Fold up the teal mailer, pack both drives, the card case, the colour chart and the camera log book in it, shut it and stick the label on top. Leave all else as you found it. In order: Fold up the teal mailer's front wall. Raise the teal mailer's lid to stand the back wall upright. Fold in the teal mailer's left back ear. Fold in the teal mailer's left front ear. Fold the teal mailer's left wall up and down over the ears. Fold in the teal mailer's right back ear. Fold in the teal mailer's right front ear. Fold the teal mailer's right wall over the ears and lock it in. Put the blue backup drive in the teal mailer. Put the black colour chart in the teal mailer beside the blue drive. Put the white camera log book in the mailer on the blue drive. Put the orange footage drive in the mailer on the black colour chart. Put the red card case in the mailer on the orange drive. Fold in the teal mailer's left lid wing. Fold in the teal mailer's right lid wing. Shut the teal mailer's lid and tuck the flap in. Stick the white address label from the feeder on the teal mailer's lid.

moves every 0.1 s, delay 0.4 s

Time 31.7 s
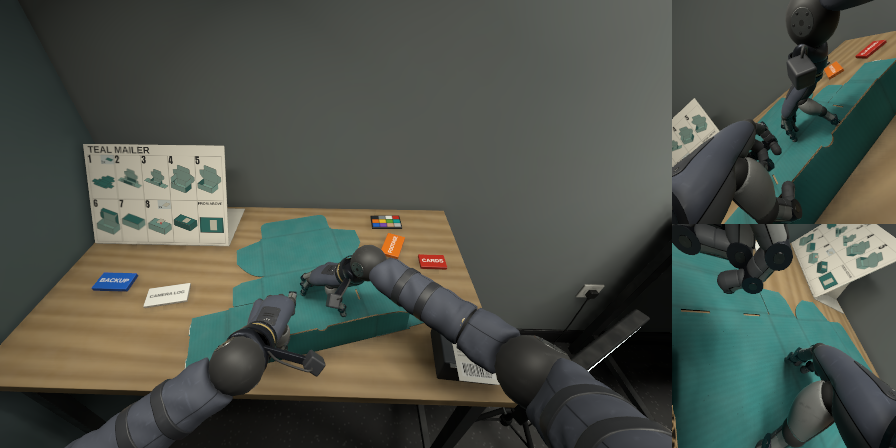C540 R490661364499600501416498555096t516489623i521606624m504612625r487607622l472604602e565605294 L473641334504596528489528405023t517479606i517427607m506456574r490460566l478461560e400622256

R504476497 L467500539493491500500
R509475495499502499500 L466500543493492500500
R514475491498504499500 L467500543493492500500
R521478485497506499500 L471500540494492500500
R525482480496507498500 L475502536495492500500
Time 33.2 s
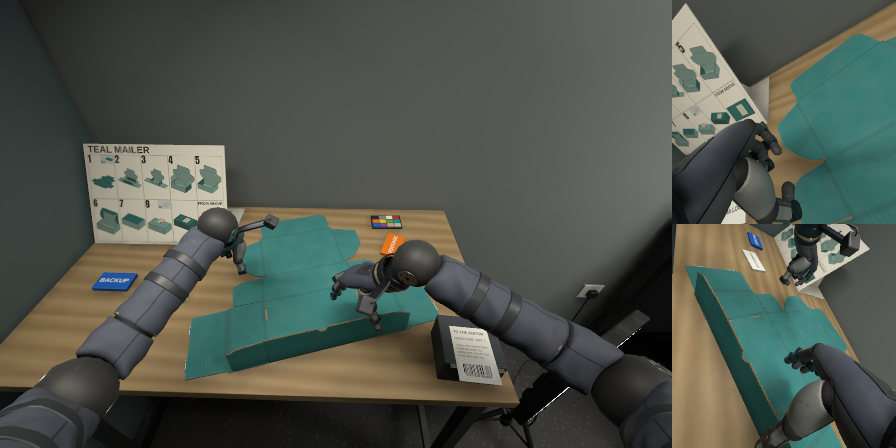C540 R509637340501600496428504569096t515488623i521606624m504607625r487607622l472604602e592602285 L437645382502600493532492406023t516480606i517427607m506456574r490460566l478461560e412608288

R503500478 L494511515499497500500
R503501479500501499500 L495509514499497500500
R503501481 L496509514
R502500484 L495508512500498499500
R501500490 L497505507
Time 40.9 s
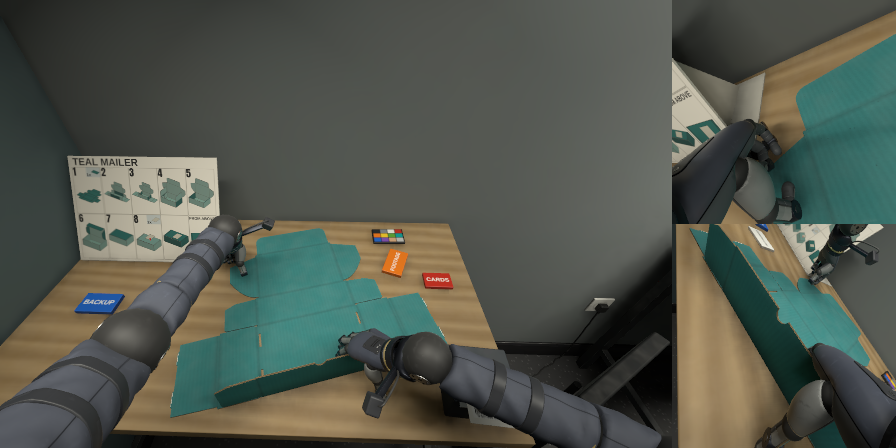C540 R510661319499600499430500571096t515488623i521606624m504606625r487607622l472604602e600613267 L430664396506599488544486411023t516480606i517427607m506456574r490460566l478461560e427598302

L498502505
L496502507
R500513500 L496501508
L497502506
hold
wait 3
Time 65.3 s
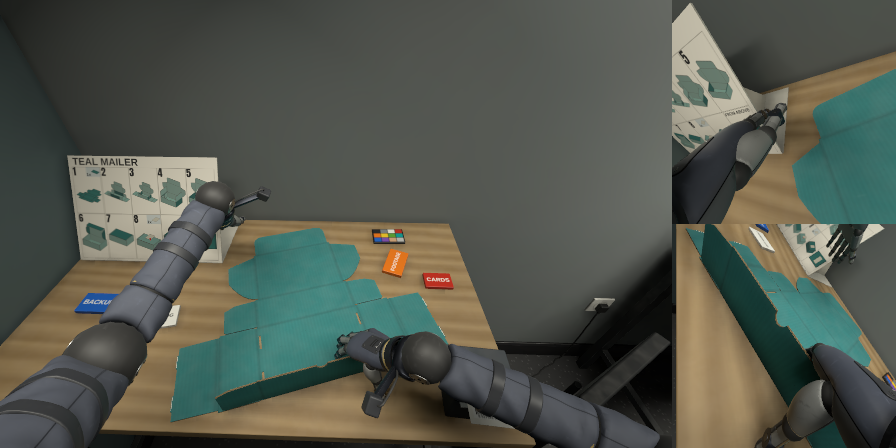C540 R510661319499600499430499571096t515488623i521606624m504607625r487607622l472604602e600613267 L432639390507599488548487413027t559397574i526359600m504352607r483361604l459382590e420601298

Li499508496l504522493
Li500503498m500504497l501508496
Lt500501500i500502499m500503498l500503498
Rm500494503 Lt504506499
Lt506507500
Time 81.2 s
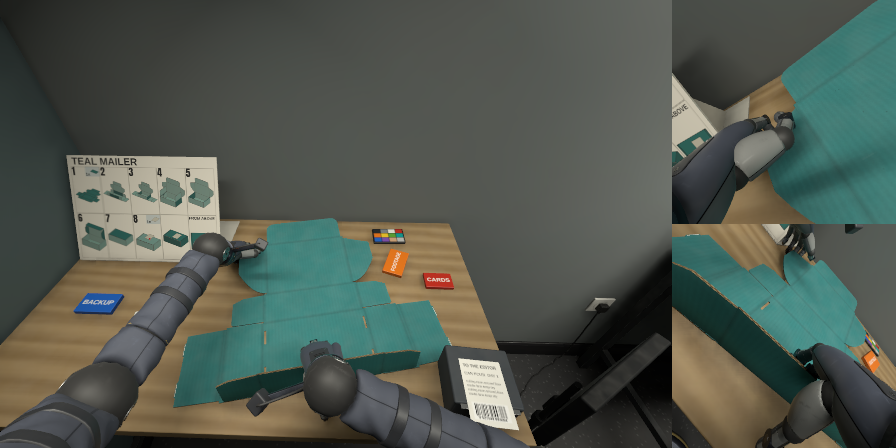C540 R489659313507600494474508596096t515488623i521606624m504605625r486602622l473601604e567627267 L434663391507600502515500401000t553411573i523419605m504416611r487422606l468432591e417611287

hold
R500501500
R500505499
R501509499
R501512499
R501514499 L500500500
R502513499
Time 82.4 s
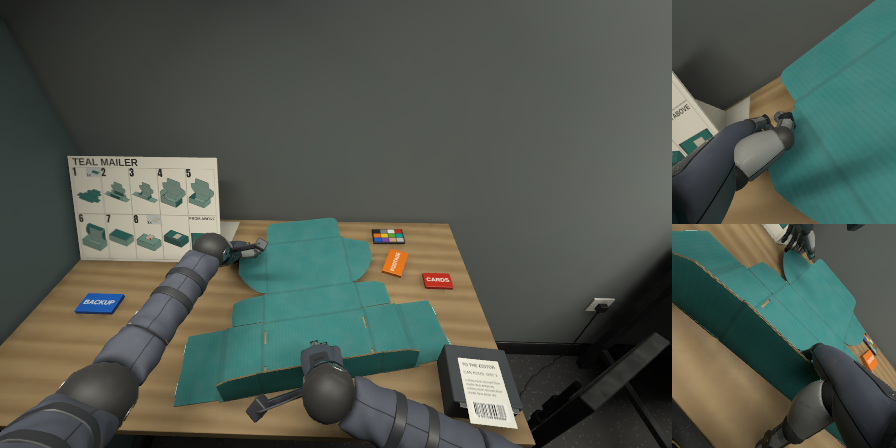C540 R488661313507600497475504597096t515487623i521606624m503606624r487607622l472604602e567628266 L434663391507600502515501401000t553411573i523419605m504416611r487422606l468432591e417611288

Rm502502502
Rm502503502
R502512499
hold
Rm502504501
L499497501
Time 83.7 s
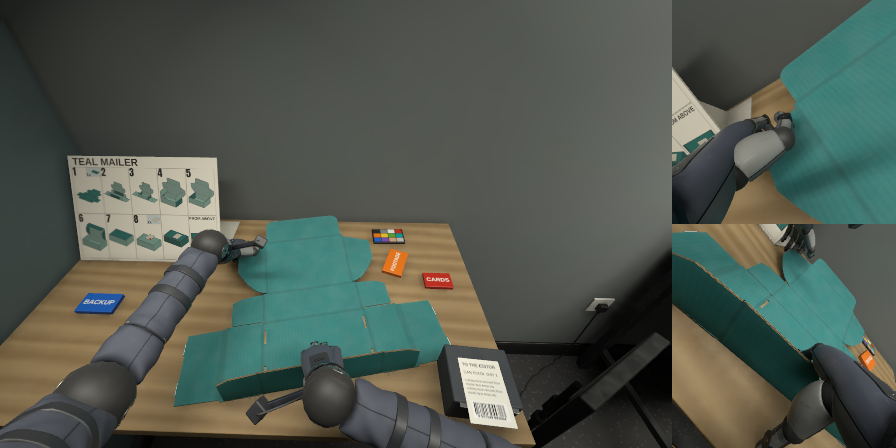C540 R488660313507600499475503597096t515487623i521606624m504605625r487607622l472604602e567628266 L434660391507600501515500401000t553411573i523419605m504416611r487422606l468432591e416610288

L500482496502501499500
L501481495503503498500
Rm502506500 L501481493502503498500
L501480492502503499500
Rm502506500 L501481491502503499500
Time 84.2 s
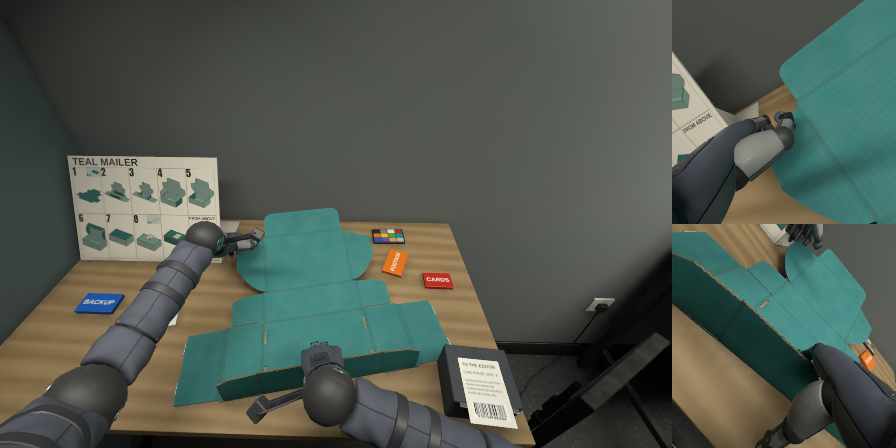C540 R489660313507600498475503597096t515487623i521606624m504606626r487607622l472604602e567628266 L434653389507600501515500401000t553411573i523420605m504416611r487422606l468432591e414610287

L501482489502503500500e485499492
R501512500 L501483489502504500500
L501484489502504500500
Rm502506500 L501486489502503500500
L502488489501503500500
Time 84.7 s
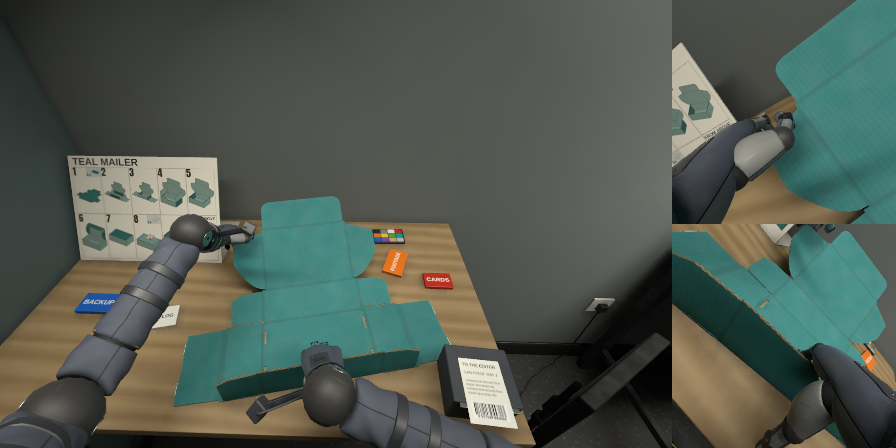C540 R489660313507600498475503597096t515487623i521606624m504606626r487607622l472604602e567628266 L434642384510599506510505401000t553411573i523419605m504416611r487422606l468432591e408611283

Rm502506499 L501489490501503499500
R501511500 L501491491501502500500
L501493492501502500500
R501511500m502506500 L501495493501502500500
L501496494501502500500
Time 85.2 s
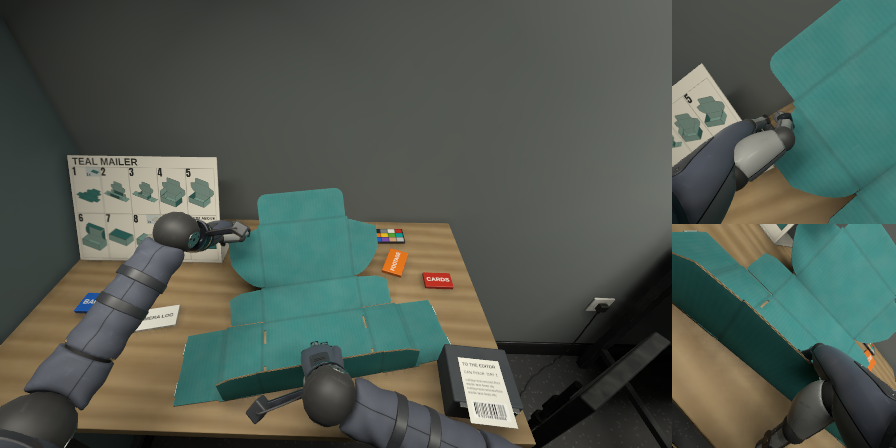C540 R489660313507600498475503597096t515487623i521606624m504606626r487607622l472604602e567628266 L435633377509599509504509400000t553411573i523419606m504416611r487422606l468432591e401611278

Rm502506501 L501497495
L500499498
hold
hold
hold
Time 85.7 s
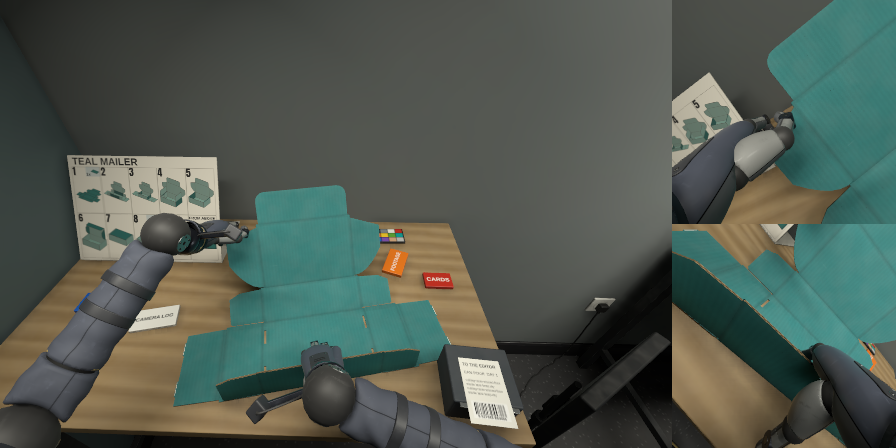C540 R489660313507600498475504597096t515487623i521606624m504606624r487607622l472604602e567628266 L436628372510599511501511401000t553411573i523419605m504416611r487422606l468432591e398611275

hold
hold
Rm501507501
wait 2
Rm502507501 L500500500501501500500
L500498497501502500500
L500496494500502500500
Rm502507500 L500496493500503500500
L501496493500503500500
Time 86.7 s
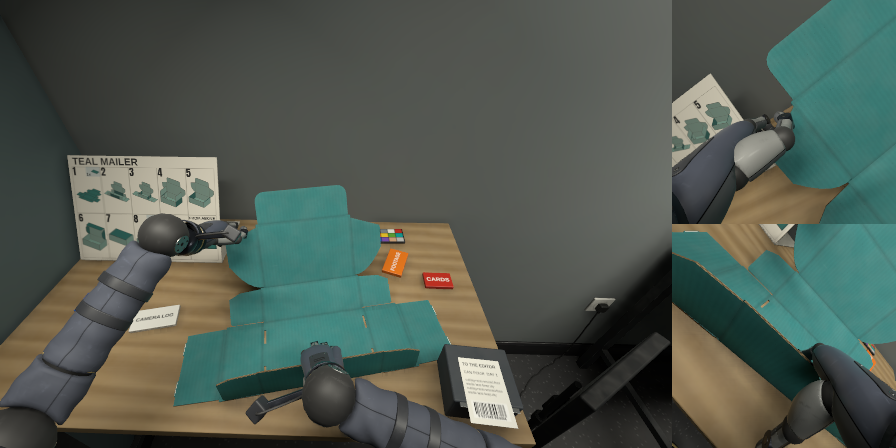C540 R488660313507600498475503597096t515487623i521606624m504606626r487607622l472604602e567628266 L436628371510599512500512401000t553411573i523418605m504416611r487422606l468432591e398611274

Rm502507499 L501496492500503500500
Rm503507499 L501496489500503499500
L501495487501503499500
L501495486501504500500
L501495484500504500500
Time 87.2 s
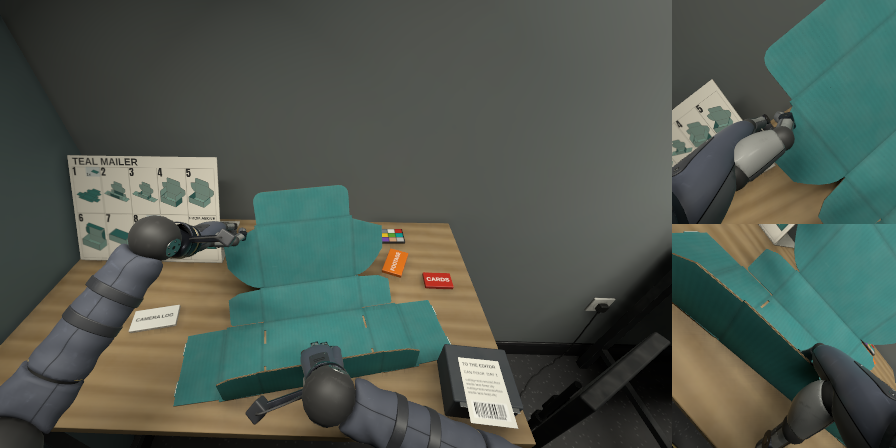C540 R488660313507600498475503597096t515487623i521606624m504606626r487607622l472604602e567628266 L436625367510599512496513401000t553411573i523418605m504416611r487422606l468432591e395611272

L501496482500504500500
L502496481501504500500
L503497479500505500500
L503498478500506500500
L503499478500506499500
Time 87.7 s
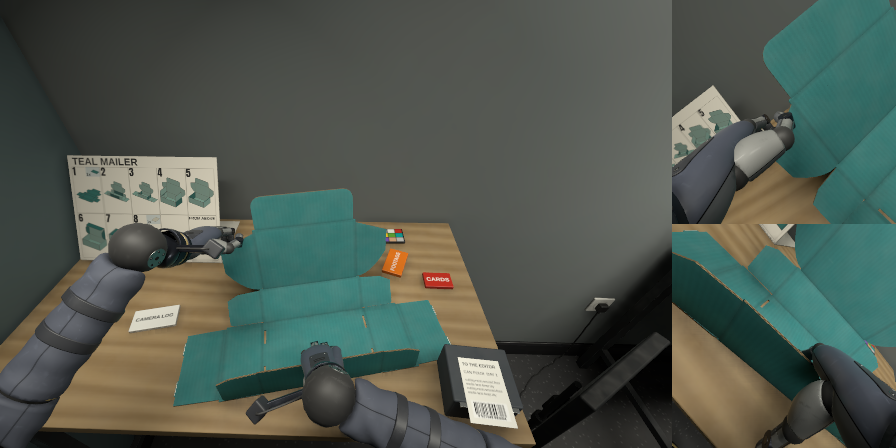C540 R488660313507600498475503597096t515487623i521606624m504607625r487607622l472604602e567628266 L437621358512598513489514402000t553411573i523418605m504416611r487422606l468432591e390610266

L503501478499506499500
L503501478499506500500
L503501477499506500500
L503502478499506500500
L502504479499507500500
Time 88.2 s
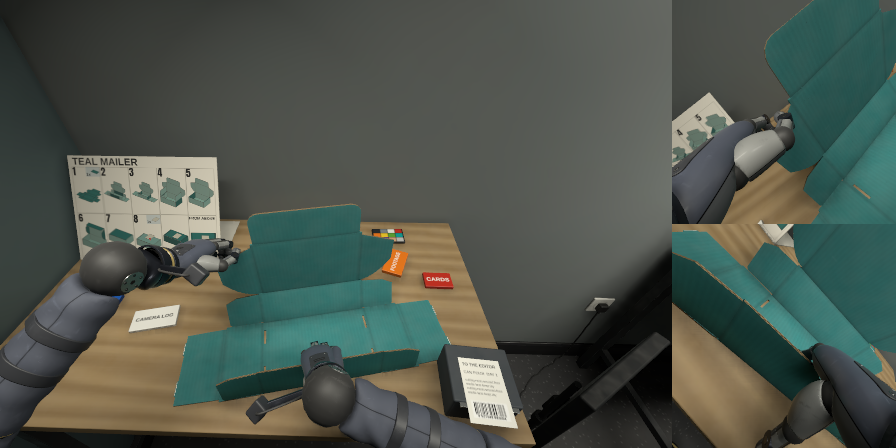C540 R489660313507600498475503597096t515487623i521606624m504607625r487607622l472604602e567628266 L439619345514598513480516403000t553411573i523418605m504416611r487422606l468432591e385609258

L501505481499507500500
L501507482499506500500
L501508484499505500500
L501508486498505501500
L501507489498504501500
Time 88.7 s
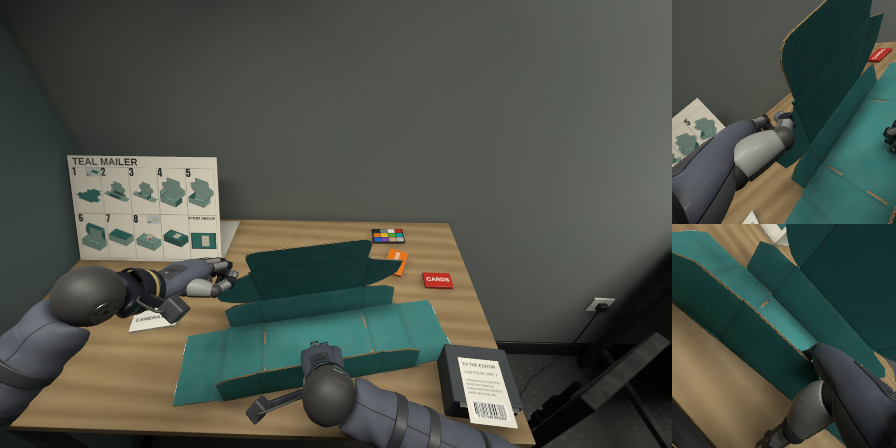C540 R489660313507600498475503597096t515487623i521606624m504607625r487607622l472604602e567628266 L441620332515598511469515406000t553411573i523419605m504416611r487422606l468432591e379606248

L501507490498503500500
L500507491498503500500
L500507493498503501500
L501506495
L501506495498502500500
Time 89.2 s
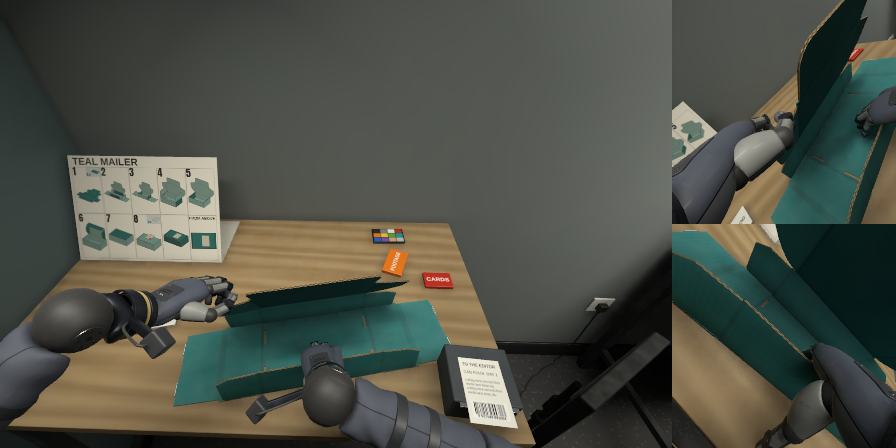C540 R489660313507600498475503597096t515487623i521606624m504607625r487607622l472604602e567628266 L442623323515599508461513409000t553411573i523419605m504416611r487422606l468432591e375603241

L501504497499502500500
L500502500
hold
Rm502506499
hold
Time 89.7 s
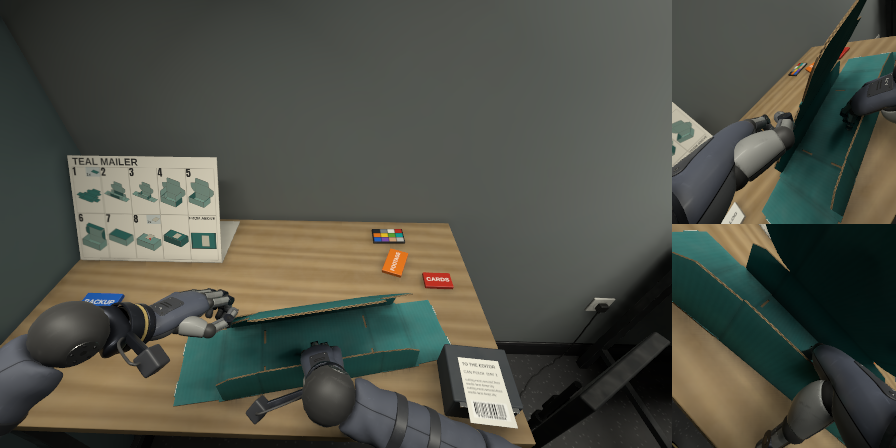C540 R489660313507600498475503597096t515487623i521606624m504607625r487607622l472604602e567628266 L442625318514599505457510411000t553411573i523419605m504416611r487422606l468432591e373601237

Rm502505500
hold
L499503504
hold
Rm502505501
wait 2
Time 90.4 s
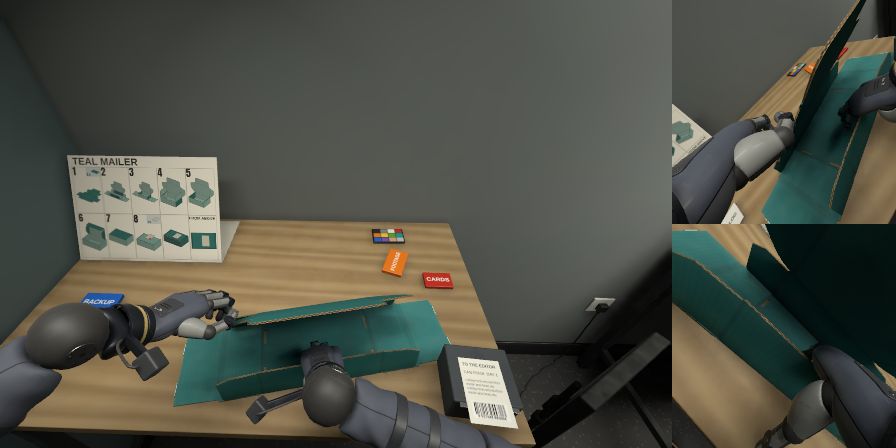C540 R489660313507600498475504597096t515487623i521606624m504607624r487607622l472604602e567628266 L442625318514599505456511411000t553411573i523419605m504416611r487422606l468432591e373601237

Rm502505501
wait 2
Rm502505501 L499500505
L498497510
L497495513
Rm502505501 L497495514
L496495516
L496494517501500499500
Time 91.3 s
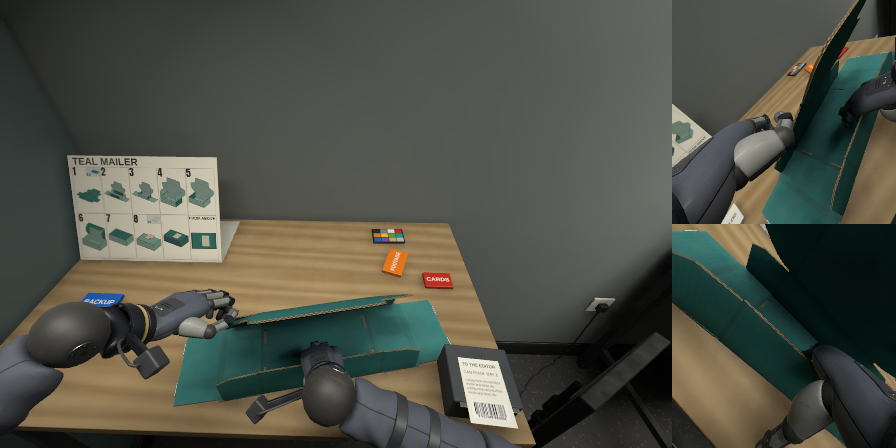C540 R489660313507600498475504597096t515487623i521606624m504607625r487607622l472604602e567628266 L442626319514599505456511411000t553411573i523419605m504416611r487422606l468432591e373601237

Rm502505501 L496494519
L496495521
L495495525
L494496528501500500500
L494497531
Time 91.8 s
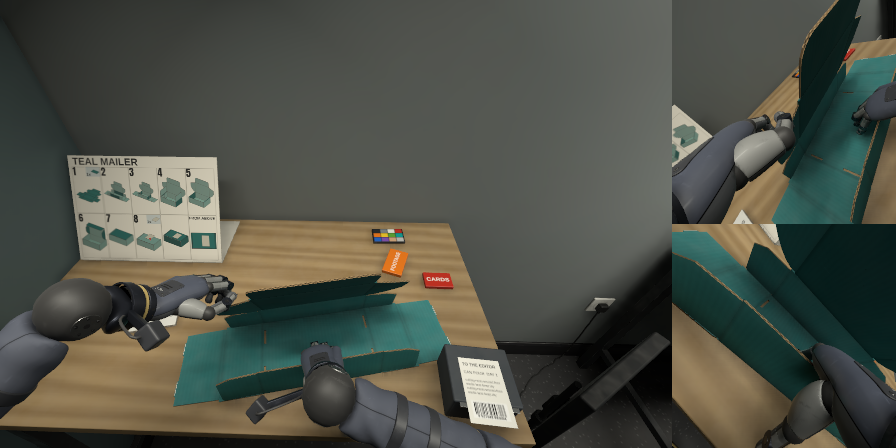C540 R488660313507600498475503597096t515487623i521606624m504606625r487607622l472604602e567628266 L441622326514599505456511411000t553411573i523419605m504416611r487422606l468432591e374601243

L494498533501500499500
L494500536
Rm502505500 L495504539501500499500
L494507539501501500500
L493509535502503500500
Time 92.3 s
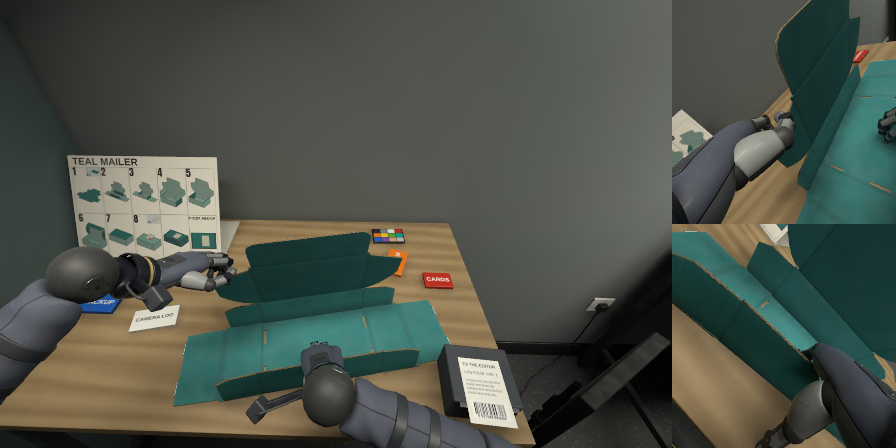C540 R488660313507600498475503597096t515487623i521606624m504606626r487607622l472604602e567628266 L438619338515599507456512411000t553411573i523419605m504416611r487422606l468432591e377602253

L489508527503506500500
L483506518504510499500
L479505511505514500500
L477505507506515500500
Rm502505500 L479505504506515499500
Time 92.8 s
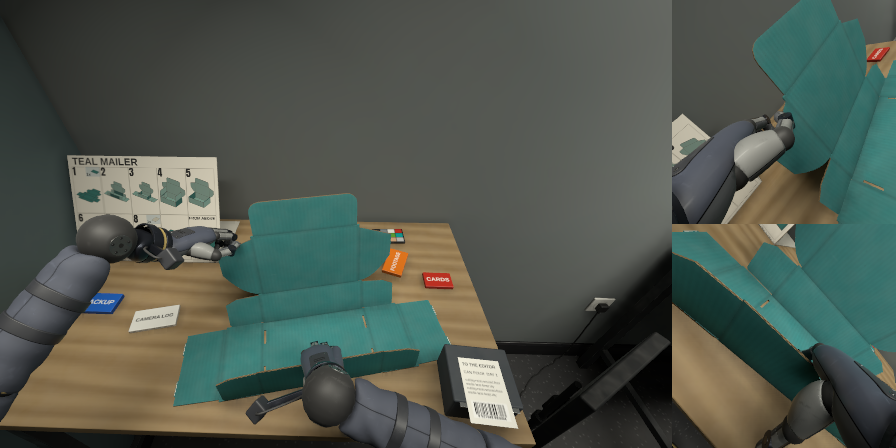C540 R488660313507600498475503597096t515487623i521606624m504606625r487607622l472604602e567628266 L435621357516598508454514412000t553411573i523419605m504416611r487422606l468432591e383603265

L481507502505514499500
L484509502505512499500
L487510502504510499500
L489510502503509499500
L490509503502509499500
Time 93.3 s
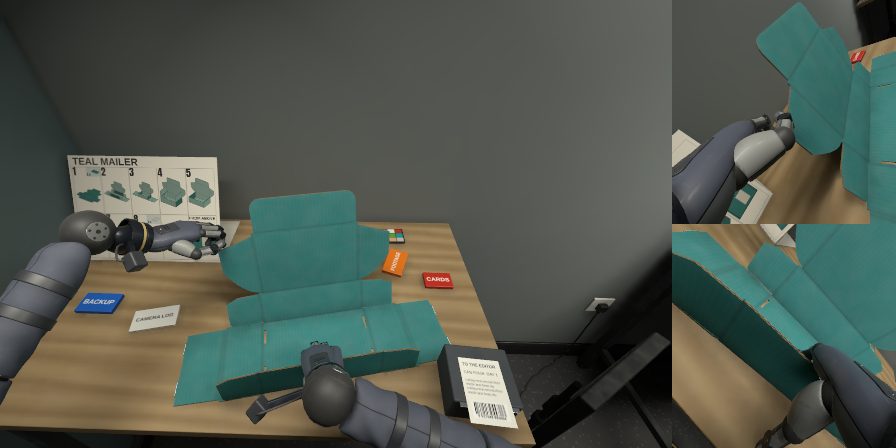C540 R489660313507600498475503597096t515487623i521606624m504607625r487607622l472604602e567628266 L425623362519597513435522428000t553411573i523419605m504416611r487422606l468432591e382602266

L491509503502508499500
L492508503502506499500
L495507502501504499500
L497504502
L499502502500501500500
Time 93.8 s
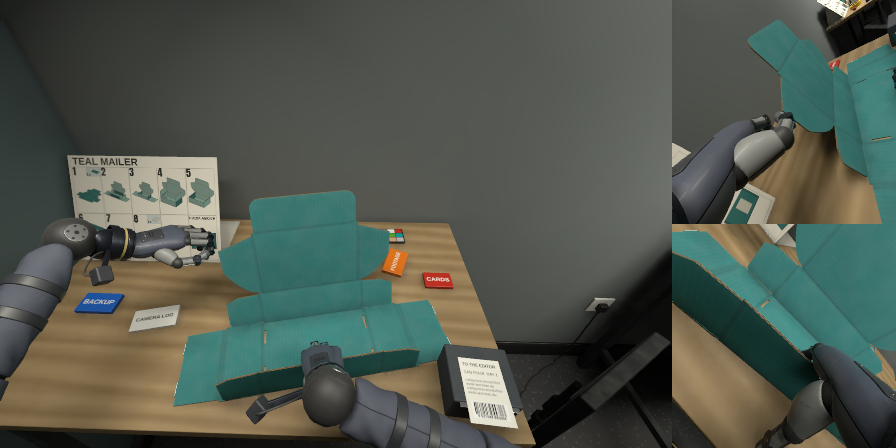C540 R489660313507600498475503597096t515487623i521606624m504607625r487607622l472604602e567628266 L419627362524596516422529444000t553411573i523419605m504416611r487422606l468432591e383602267

hold
hold
Lt500499500i500497502m500499501
Lt501495501i501481508m500488506r500496503l500499501
Lt503489502i502459506m500464508r499477509l499490506
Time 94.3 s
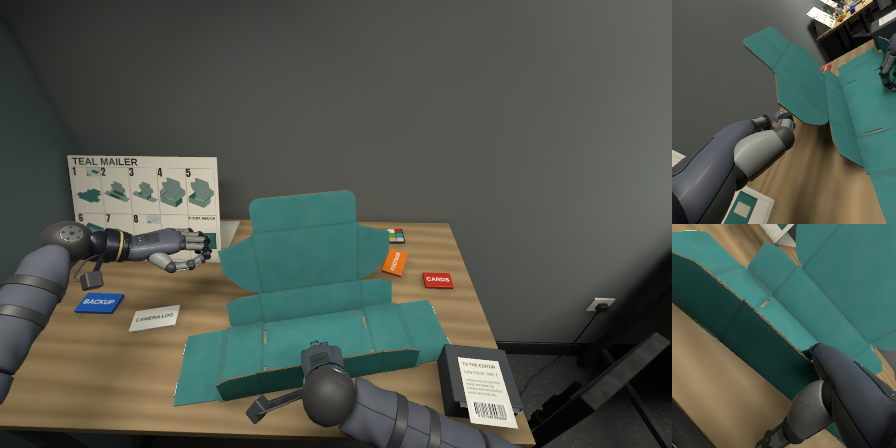C540 R489660313507600498475504597096t515487623i521606624m504607625r487607622l472604602e567628266 L417629362526595516419531450000t553411573i523419605m504416611r487422606l468432591e384602268

Lt505489502i503447493m500443497r497452504l496470508
Lt501490500i503459484m500452491r497448494l493454498
Li501480487m500469484r497462486l494461490
Lt497498500i501493493m500491492r499482488l497481491
Li500499499m500498498l500495496
Rm502504501 Lt500506507i501507507m500524515r500508507l500501501
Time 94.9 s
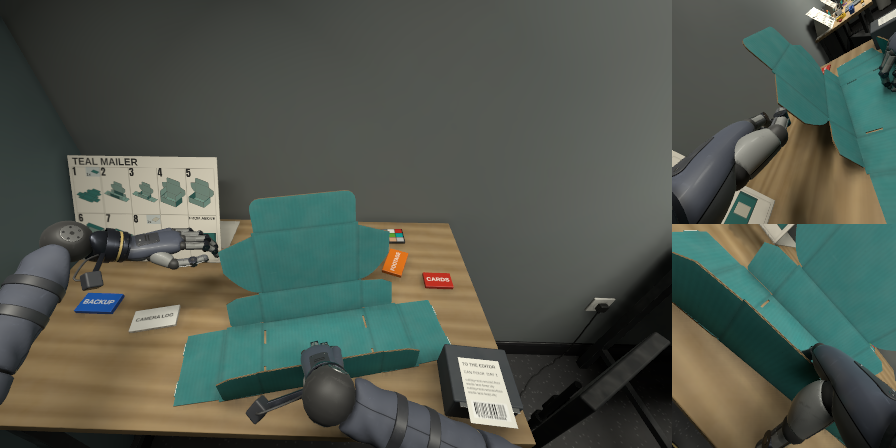C540 R489660313507600498475504597096t515487623i521606624m504607625r487607622l472604602e567628266 L417629362526595516419531450008t558402576i525378612m504379620r486397615l467419598e384602268

Lt495512513i502520517m500580514r503553521l503524513
Lt487518516i502526519m501605474r506596496l511567506
Lt479518512i502520513m501577445r506589454l516577473
Lt482511506m501531450r504549439l512553456
Lt491505502i500507504l507516460
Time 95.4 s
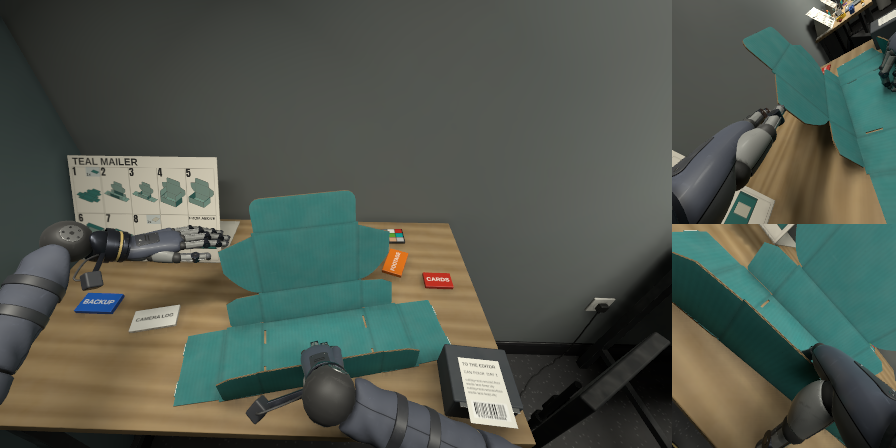C540 R489660313507600498475504597096t515487623i521606624m504607625r487607622l472604602e567628266 L417629362526595516419531450025t556398577i527360600m504356610r483360602l461382590e384602268

Lt496503501m500500493l503500483
Lt500503502m500499494r500499496l501499493
L499505503500502500500t500503501
L500511505500505499500t500502500i500501500
L501517508500509498500
